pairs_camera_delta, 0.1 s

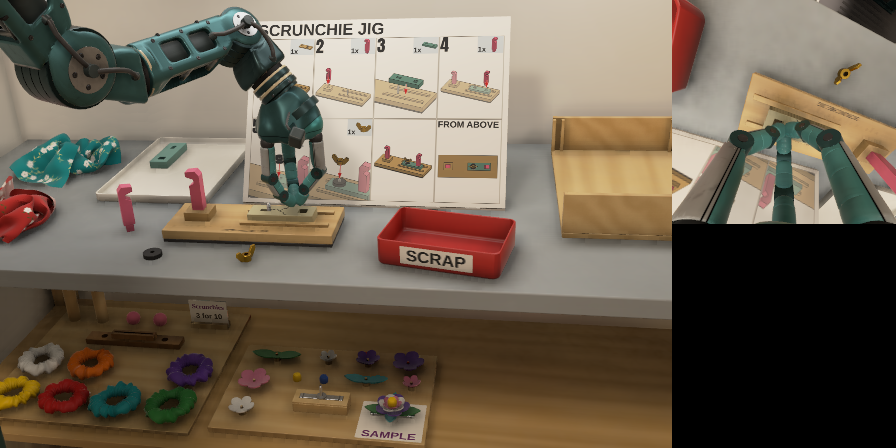R -60 -43 1208, 6 90 43, -94 -9 33, 0, tips 0 -6 153, 7 4 152, -7 4 153. Camera 541, -6 -90 -43

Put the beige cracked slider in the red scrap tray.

position x=+4 y=-2 z=-1 rotation rx=-0.3 ry=-5.0 rz=-2.4 thumb thumb_x=+0 thumb_y=+8 thumb_z=-4 index index_x=-9 index_y=-5 index_z=-5 middle middle_x=+10 middle_y=-5 middle_z=-6
